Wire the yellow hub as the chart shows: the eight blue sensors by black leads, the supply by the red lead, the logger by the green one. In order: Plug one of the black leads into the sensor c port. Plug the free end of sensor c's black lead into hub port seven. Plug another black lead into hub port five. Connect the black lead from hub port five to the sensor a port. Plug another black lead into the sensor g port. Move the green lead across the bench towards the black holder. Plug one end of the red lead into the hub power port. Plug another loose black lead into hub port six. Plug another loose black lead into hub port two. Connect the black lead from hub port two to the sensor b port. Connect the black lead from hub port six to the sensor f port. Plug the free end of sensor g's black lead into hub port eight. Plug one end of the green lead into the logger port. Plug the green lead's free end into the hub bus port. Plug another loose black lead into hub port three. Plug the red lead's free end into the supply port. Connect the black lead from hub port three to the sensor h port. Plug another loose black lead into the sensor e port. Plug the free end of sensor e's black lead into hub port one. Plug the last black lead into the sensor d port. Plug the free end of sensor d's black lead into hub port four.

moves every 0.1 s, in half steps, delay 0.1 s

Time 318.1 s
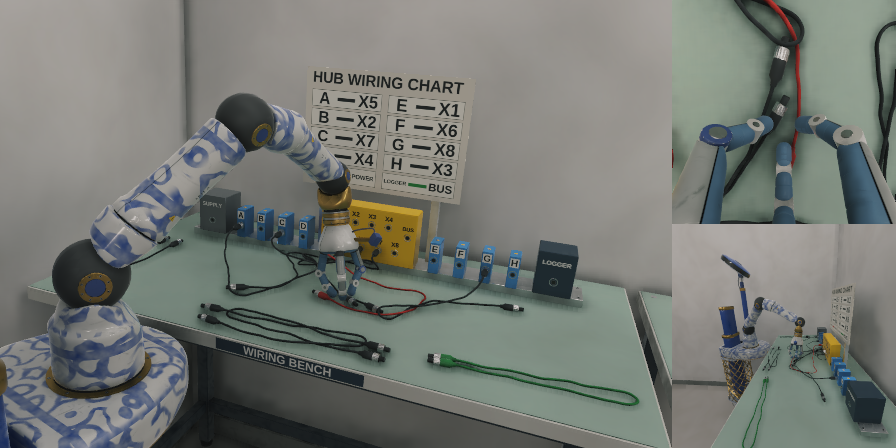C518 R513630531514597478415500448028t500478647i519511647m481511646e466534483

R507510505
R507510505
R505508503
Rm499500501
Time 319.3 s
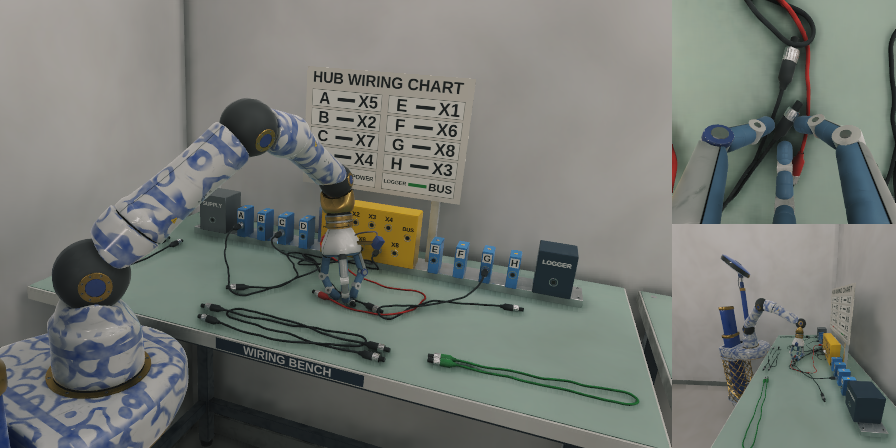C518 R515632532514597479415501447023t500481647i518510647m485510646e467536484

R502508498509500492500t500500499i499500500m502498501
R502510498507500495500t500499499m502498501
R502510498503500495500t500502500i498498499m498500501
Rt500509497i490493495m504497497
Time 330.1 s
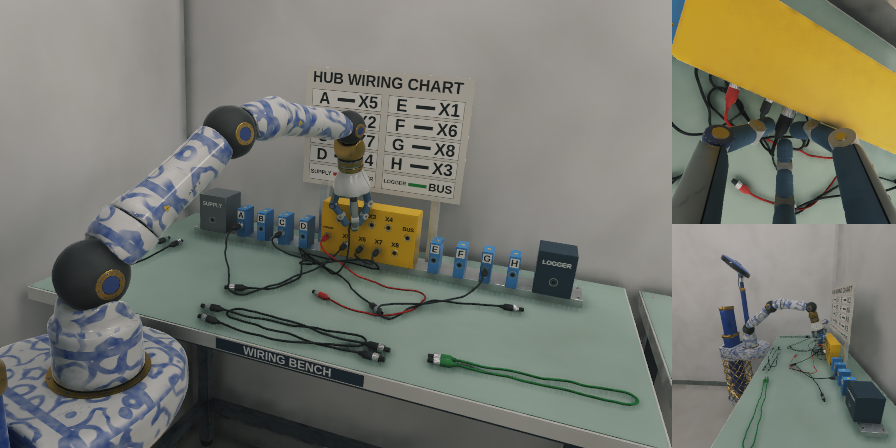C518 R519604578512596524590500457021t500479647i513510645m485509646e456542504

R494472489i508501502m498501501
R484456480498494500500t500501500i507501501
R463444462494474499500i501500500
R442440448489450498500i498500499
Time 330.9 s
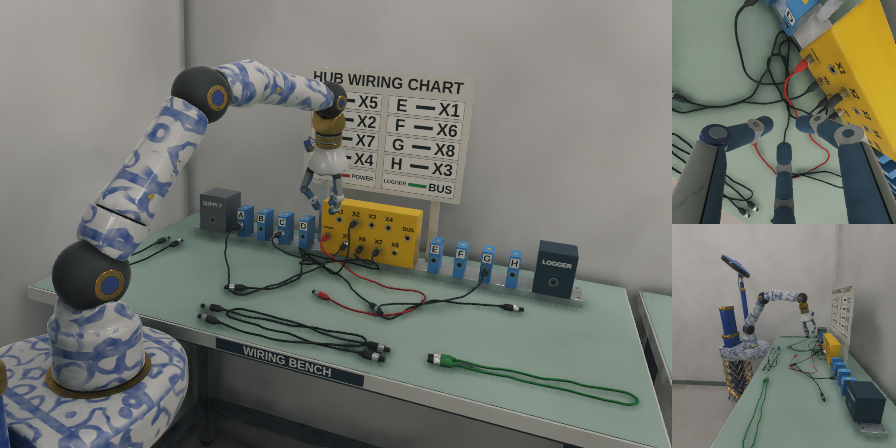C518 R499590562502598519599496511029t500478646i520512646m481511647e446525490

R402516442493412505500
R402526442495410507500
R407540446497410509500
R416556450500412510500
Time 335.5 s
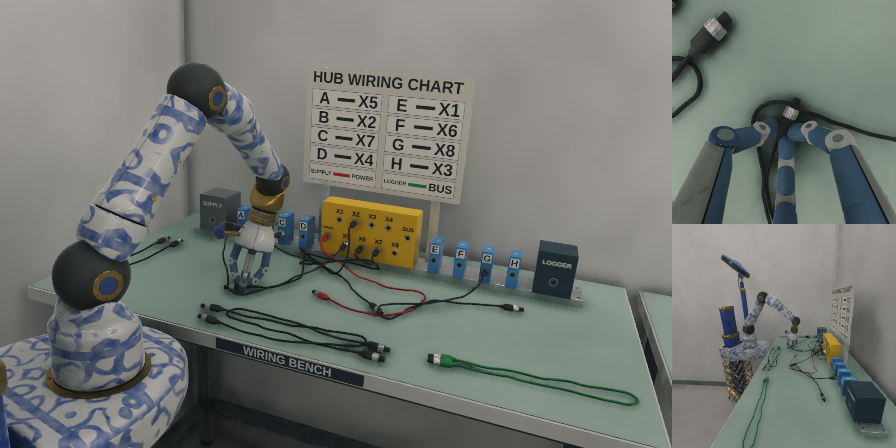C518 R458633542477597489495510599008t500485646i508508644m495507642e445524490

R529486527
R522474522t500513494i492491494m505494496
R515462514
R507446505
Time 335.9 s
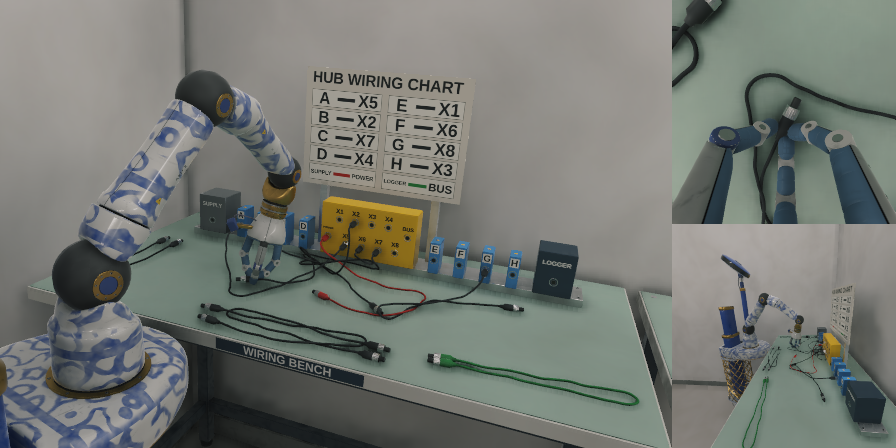C518 R464629547477597489495510599008t500484647i508509644m494507643e448527492

R502442502
R500462500
R500486500
hold
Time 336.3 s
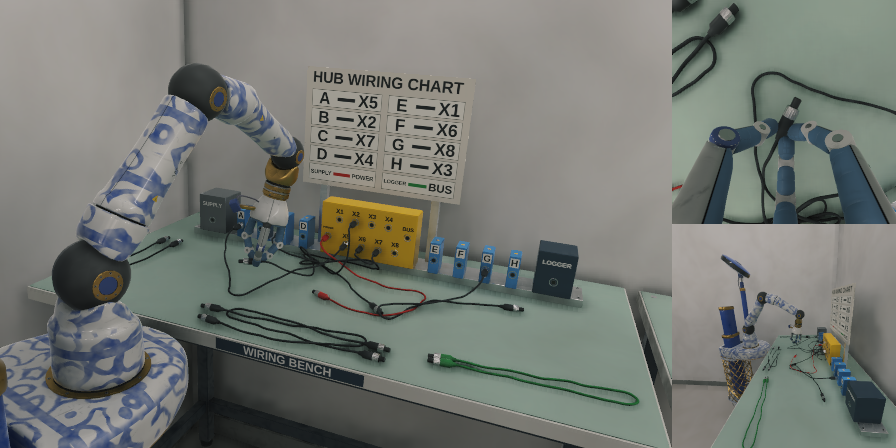C518 R464619548477597490495509599008t500484647i508509644m494507643e445524489

hold
R500488502500510498500
R499476504499520494500
R496460511501532492500
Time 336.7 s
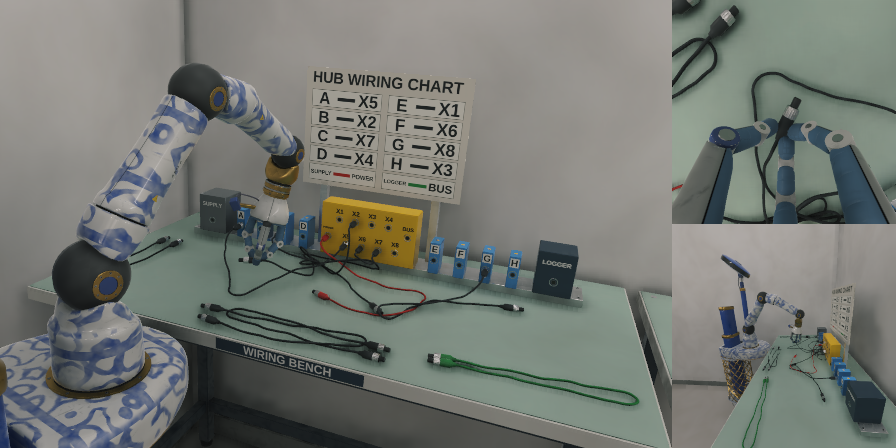C518 R465618548477597490498509600008t500484647i508509644m494507643e445524489

R493448518500546490500
R491434528502560487500t500514493i491491493m506493495
R487428539503570485500t500516492i489490492m508492494
R483430554506576487500t500517491i487488491m510491493
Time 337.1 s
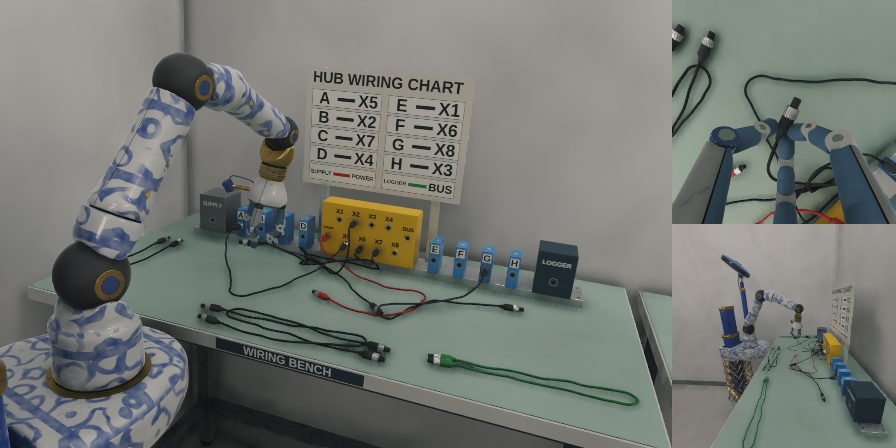C518 R463608552483598497530508595008t500484647i508509644m494507643e439519486

R479444565508576488500t500518491i486488490m511491492
R475462578511576492500
R473480584513578494500
R475500586515578495500
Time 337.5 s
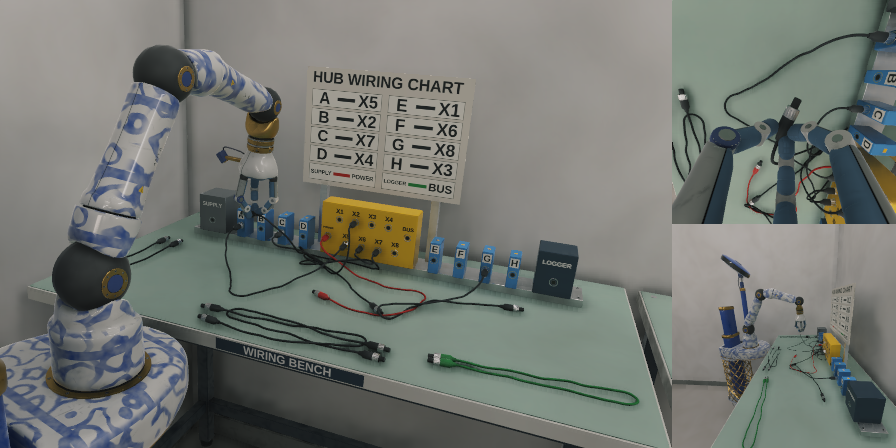C518 R459595568494599511580498560007t500485647i507509644m495507643e431518489

R476518584518576499500
R479542577520576500500
R485560566523576502500
R489574553523576504500
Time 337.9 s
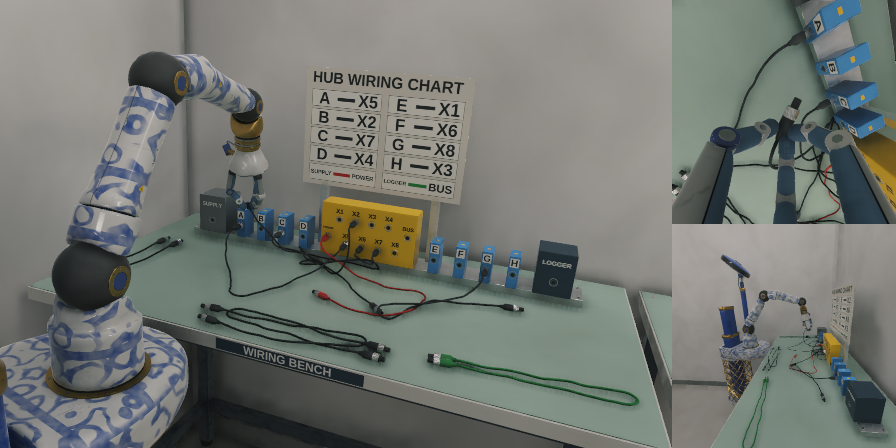C518 R454600585505597523599493508007t500485647i507509644m495507642e426522497

R495580541525572506500
R499576531521554506500
R502568520515536505500
R504552511509518503500
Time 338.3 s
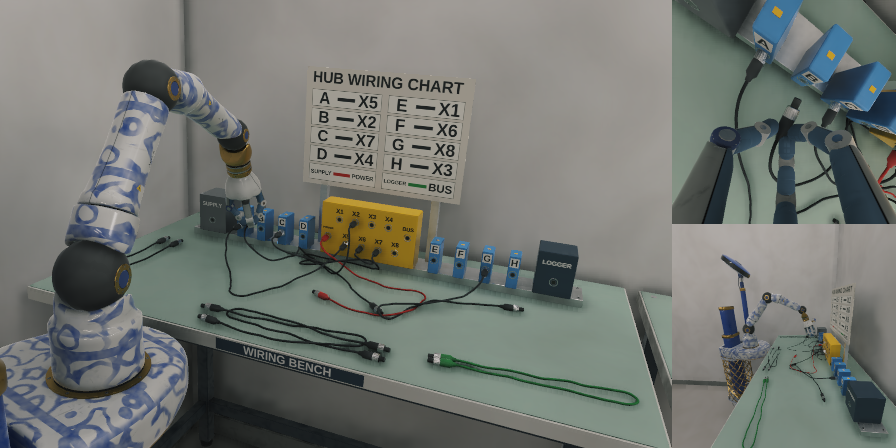C518 R454614594513594533594499465007t500485647i507509644m495507642e422525502

R503536508504506499500
R500520502t500515492i489489492m508492494
R500506500t500513494i492491495m505494497
hold
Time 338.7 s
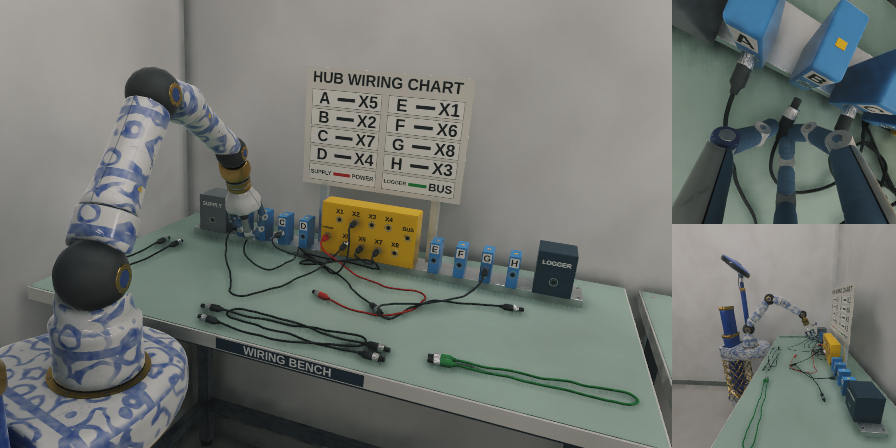C518 R454622596515592535591501458007t500485647i507509644m495507642e422527505

Ri492491494
R500500502498500500500m506493496
R506496509491500504500
R509494517485500505500
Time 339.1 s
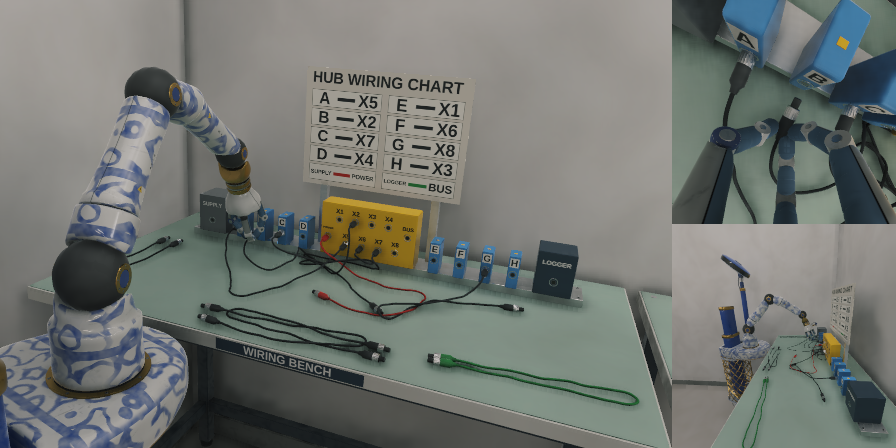C518 R454622596515593535591501458008t500485647i507509645m494507643e422528506

R509496517487500504500
R506498513
R504498509
R503500508
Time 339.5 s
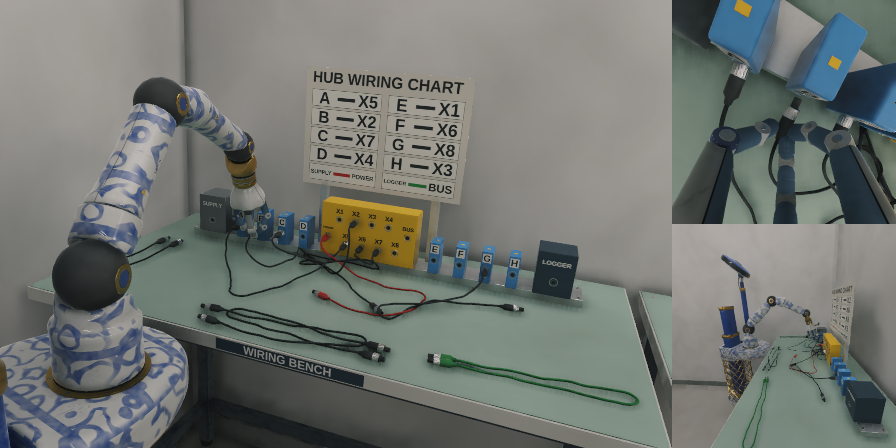C518 R456621599513595527591500458008t500485647i507509645m494507643e424532510

R503500506
R503500504
R503498504
R503498504
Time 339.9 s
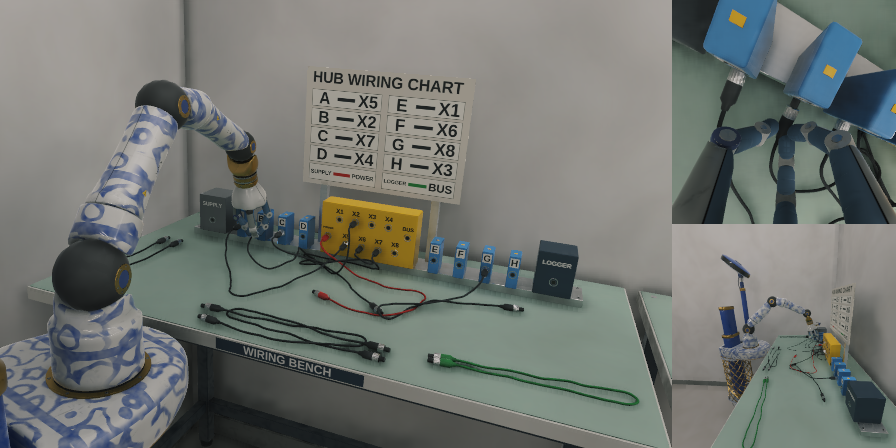C518 R456621600512595527591500458007t500485647i507509644m495507643e424533511

R501498504t500514493i491490493m507493495
Rt500516492i489489492m509492494
Rt500518491i487488490m510491492
Ri486487490m511490492
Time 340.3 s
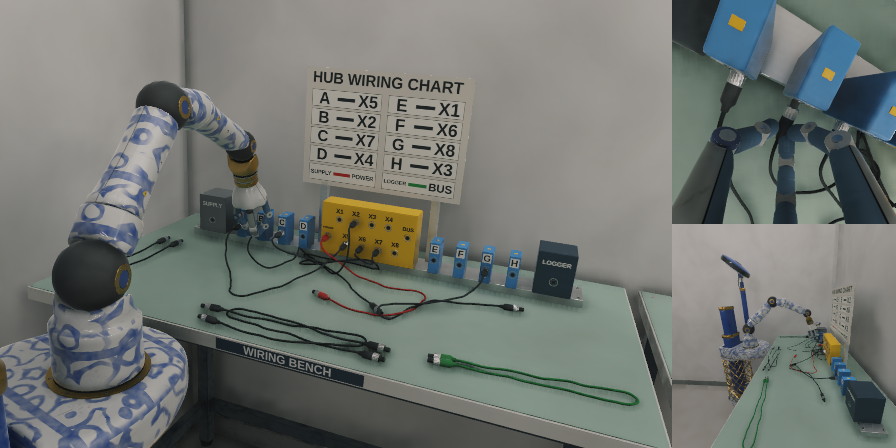C518 R456621600512595527591500458007t500485647i507509644m495507643e424534511

Rt500521489i483485487m514488489
R503496504t500525485i478482481m520485483
R503496506t500526484i477481480m521484482
R505496507t500526484i477481479m521484481
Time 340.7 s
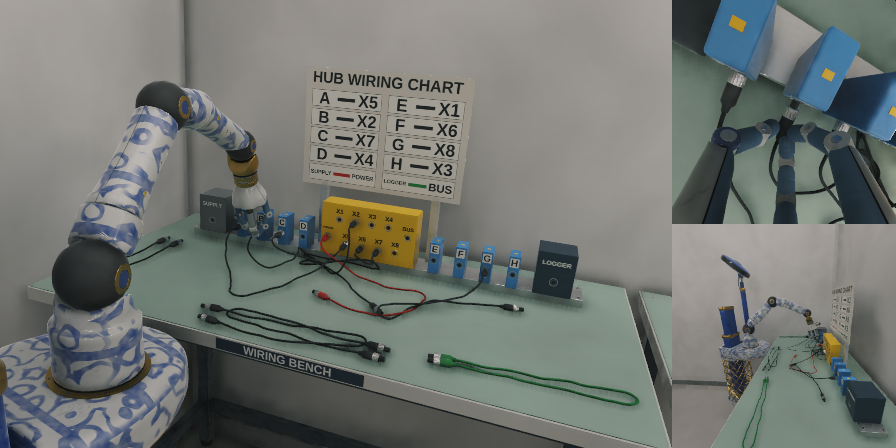C518 R456621600512595527591500458006t500486647i506509644m495507643e424534511

R506496509
R506496511t500526484
R507496515
R509496517
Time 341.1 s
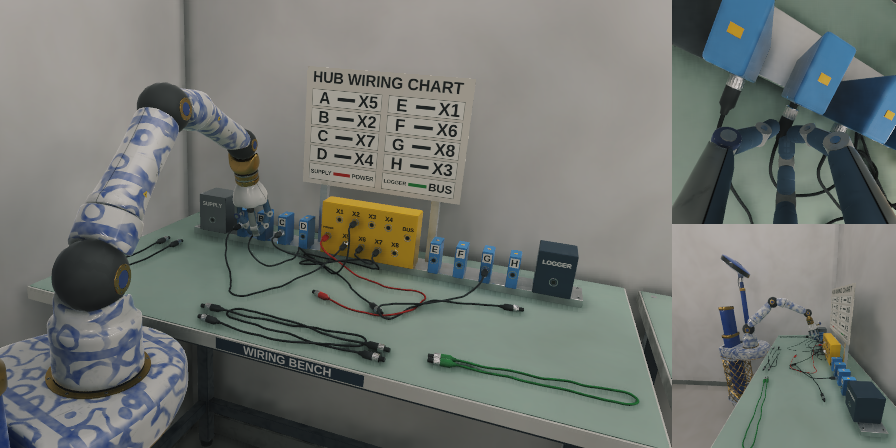C518 R457621601512596526591500458006t500486647i505509644m494507643e425535512

R511496518
R511496516
hold
hold
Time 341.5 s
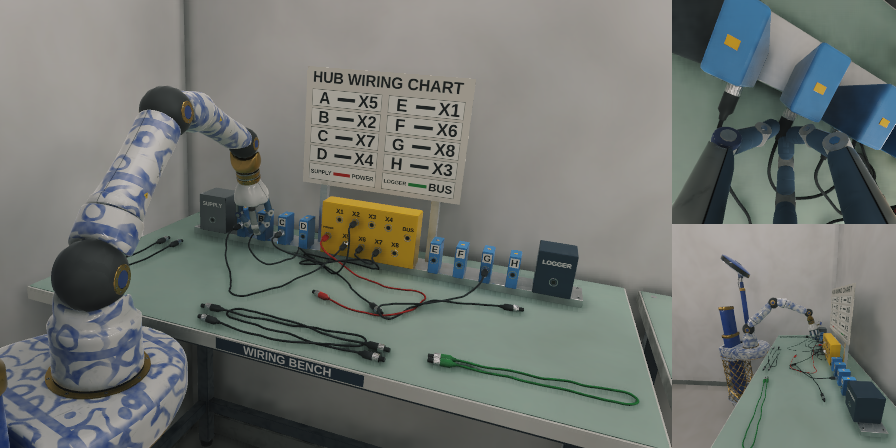C518 R457620603512596526591500459006t500486647i504509644m494507643e425536513

hold
R505500505
R502500500
R499500496
R499500494
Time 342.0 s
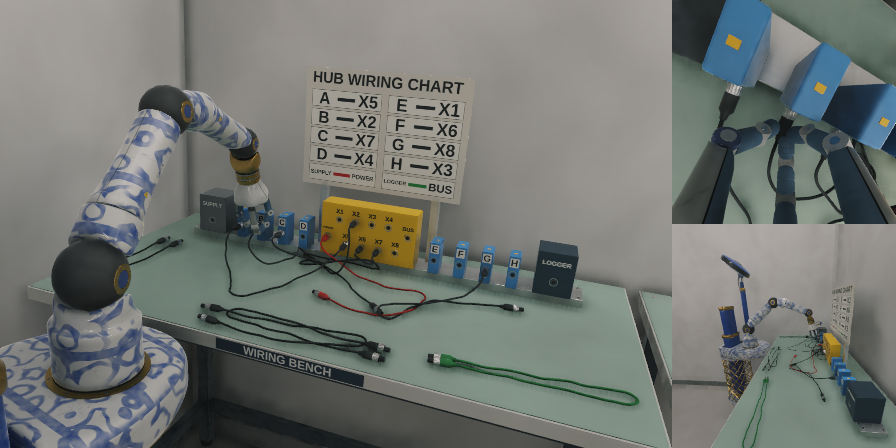C518 R457620602512596527591500459006t500486647i504509644m494507643e425535513

hold
hold
R502500500i477483479m521484482
Rt500519489i485487487m514488489
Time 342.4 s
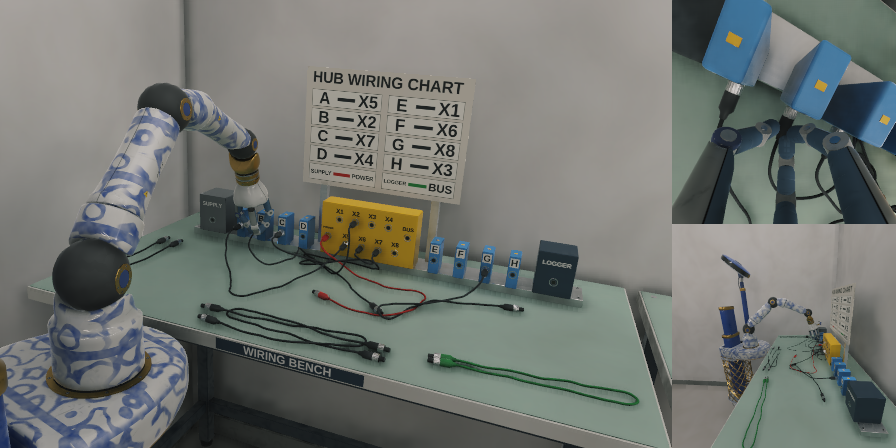C518 R457620602513595527591500458006t500486647i505509644m495507643e425534512

R500498500t500504496i500496497m499497498
R500496498t500493500i512503502m488504503
R499492494t500492500i512504502m486504503
R496486491t500492501i511503503m486505505
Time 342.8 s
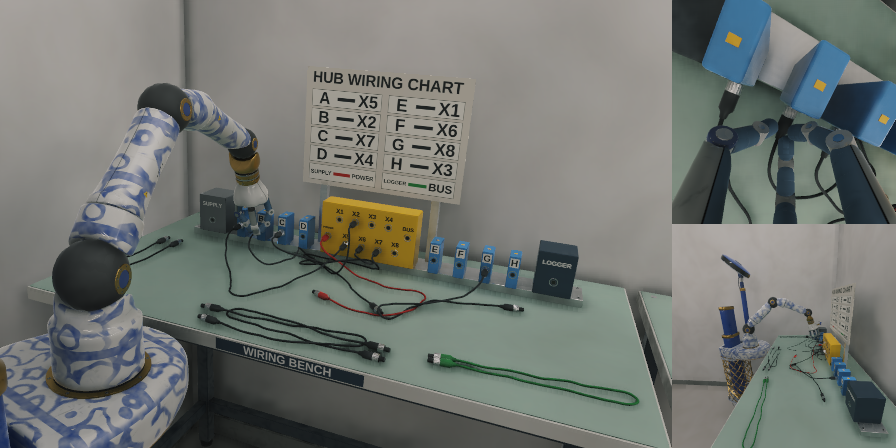C518 R457620602513595527591500458013t500483646i510509645m490508644e425535512

R496472489t500496500i506501501m493503502
R493460485t500499500m498501501
R489442472t500501500
R484430458
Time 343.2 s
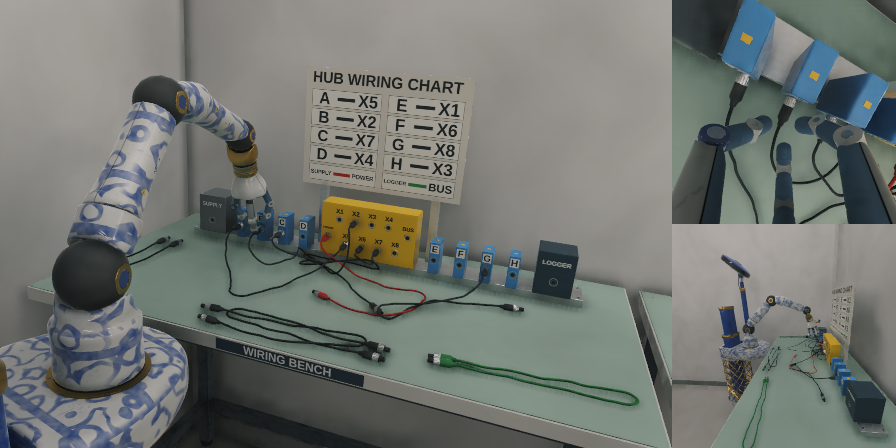C518 R456613599513595527591500458029t500477647i518511646m480511647e424531509

R480426447
R477436439
R478454445
R482472457
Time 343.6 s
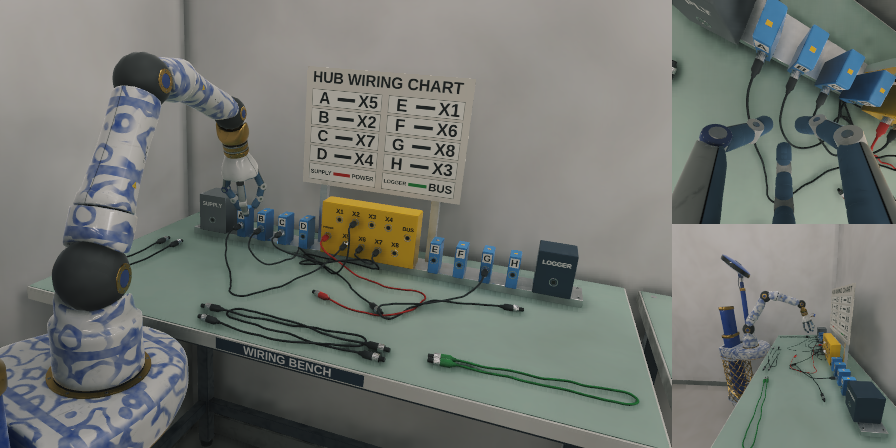C518 R451600588512595528591501458028t500478647i519511646m481511647e420521497

R489488475
hold
hold
hold
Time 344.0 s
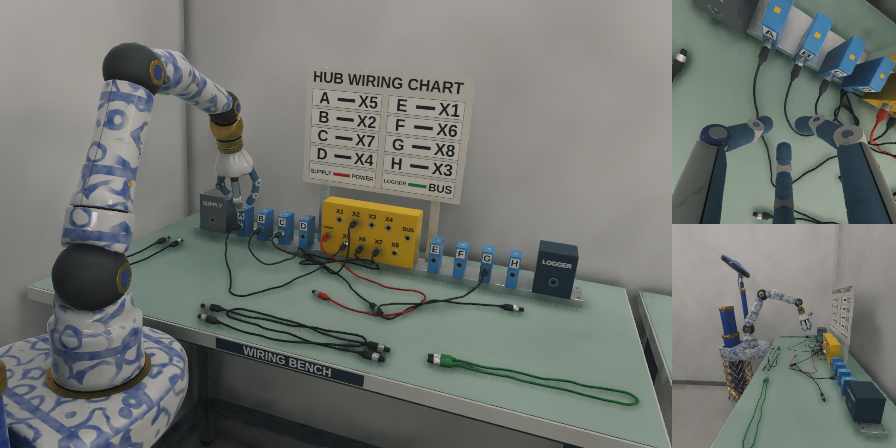C518 R450597583512595528591500458028t500478647i519511646m481511647e419517491

hold
B501495500
B503485500
B506474500
B508464500
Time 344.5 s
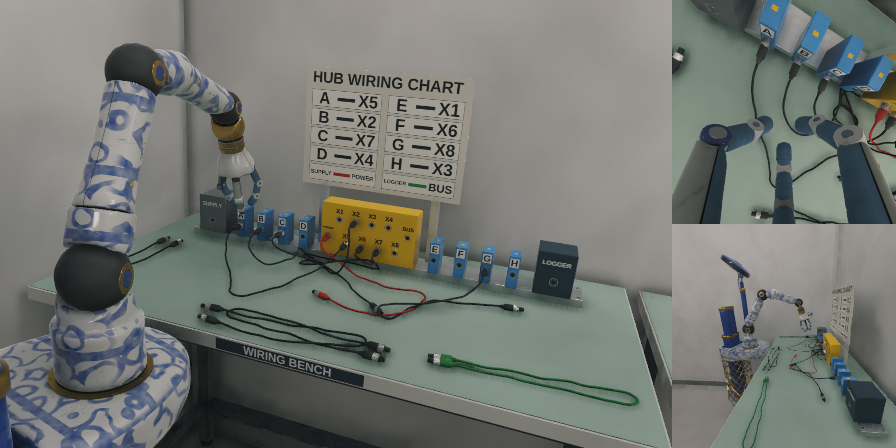C518 R452597583512595527591500458028t500478647i519511646m481511647e421518490

B510455501
B511447501
B512440501
B514435500
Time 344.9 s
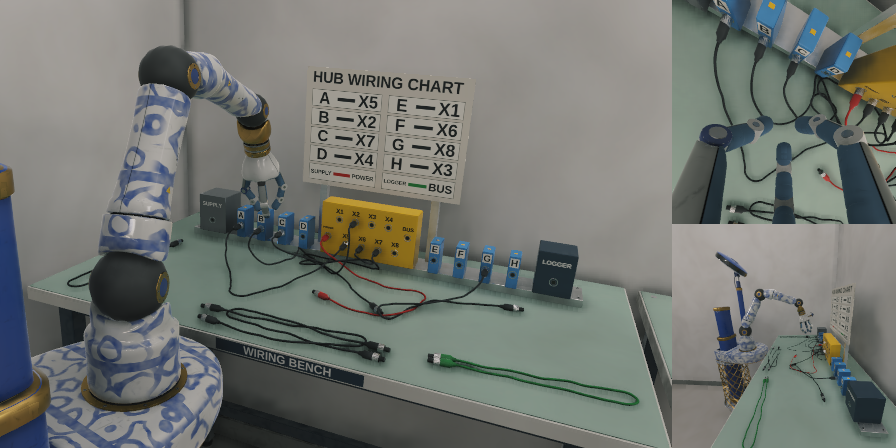C518 R469597576512595527591500458028t500478647i519511646m481511647e438518484

B514433500
B514433501
B514433501
B514436500
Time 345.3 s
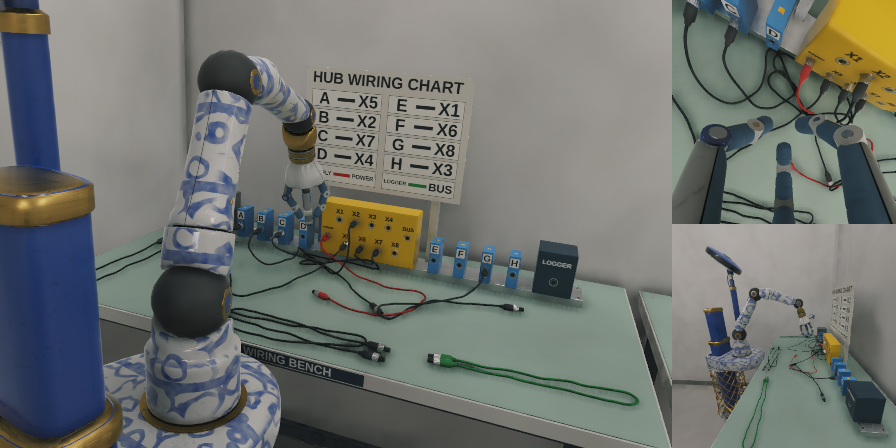C518 R495597565512595527591500458028t500478647i519511646m481511647e464518473

B513441500
B512446501
B510455501
B508463501
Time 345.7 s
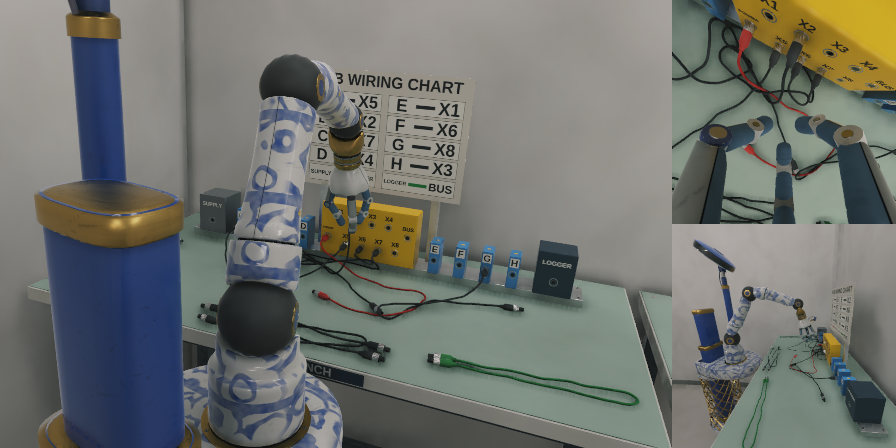C518 R519597556512595527591501458028t500478647i519511646m481511647e488518464

B505475500
B503485500
hold
hold
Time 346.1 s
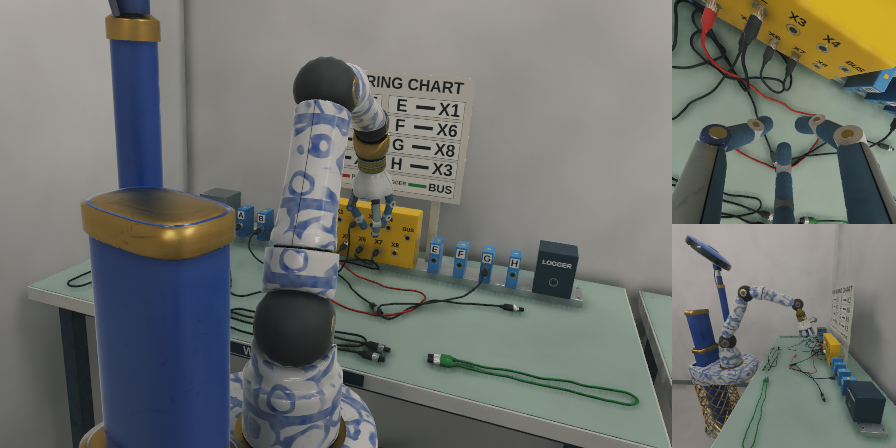C518 R530597552512595527591501459028t500478647i519511646m481511647e499518460

hold
hold
R500498498497490496500
R497494494495478493500
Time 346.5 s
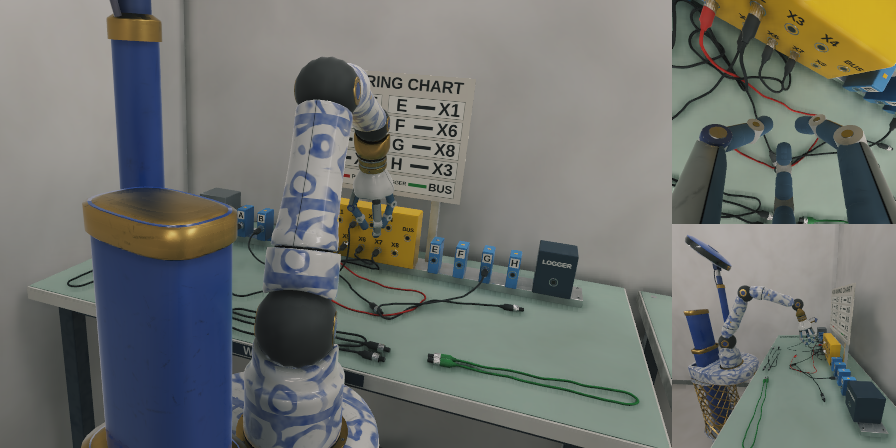C518 R530597552512595527591500458028t500478647i519511646m481511647e499518460

R496492489490462490500
R497492484488448488500
R494492481483432485500
R492492477480422481500
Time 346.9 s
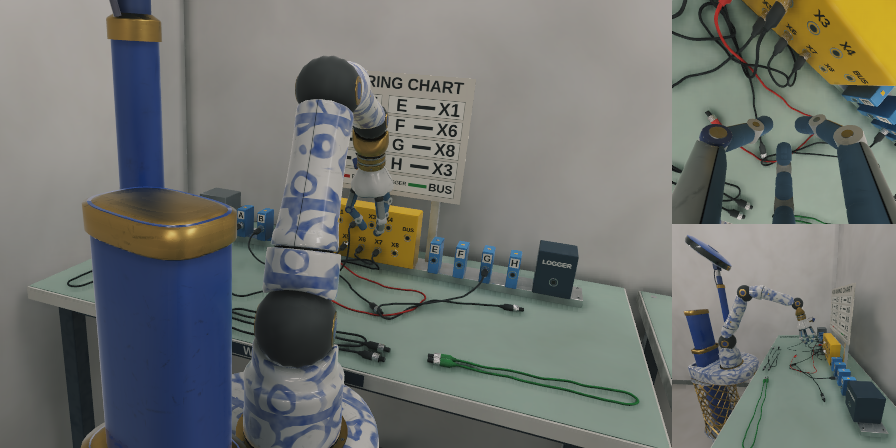C518 R529596550512596524598492483028t500478647i519511646m481511647e500517459

R491492473478414482500
R491494473479414484500
R491496475477414486500
R491498473477412486500
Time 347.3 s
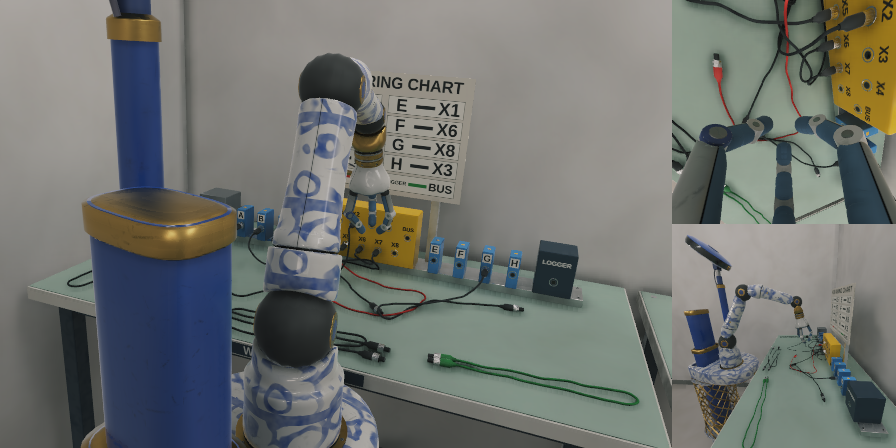C518 R527595543512598516584481550028t500478647i519511646m481511647e501516456

R491502473477412488500
R491504473478412490500
R492508477476412492500
R492514479477412494500
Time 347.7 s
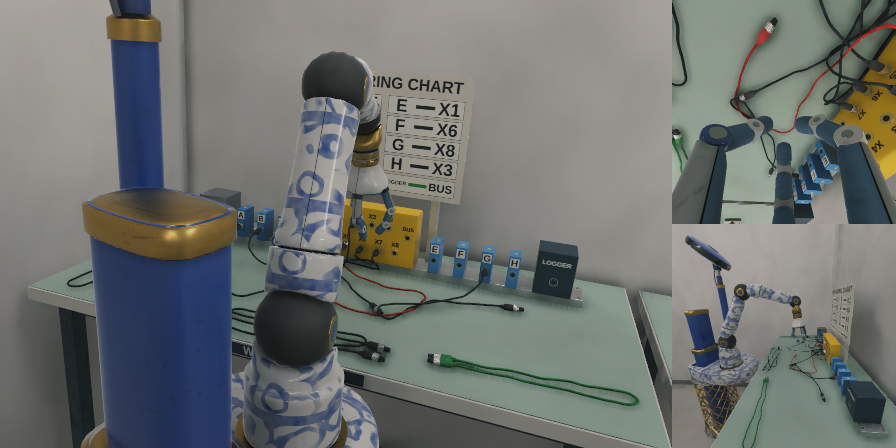C518 R525595538513599509542486589028t500478647i519511646m481511647e502515455

R494520481477410496500
R495522485477412498500
R496526489478412500500
R496528491478412502500
